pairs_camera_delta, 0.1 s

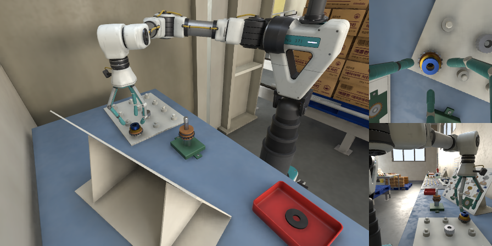R -195 -16 756, 6 82 57, 86 -33 38, 66, tips 0 -39 200, 34 20 199, -34 20 199. Base. Camera 490, -6 -82 -57

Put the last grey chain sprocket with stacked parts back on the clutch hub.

position x=+0 y=+37 z=+28 rotation rx=-0.1 ry=-0.3 rz=+0.4 thumb thumb_x=+0 thumb_y=+0 thumb_z=+0 index index_x=+0 index_y=+0 index_z=+0 middle middle_x=+0 middle_y=+0 middle_z=+0 | base forward=+0 left=+0 turn_left=+0.0
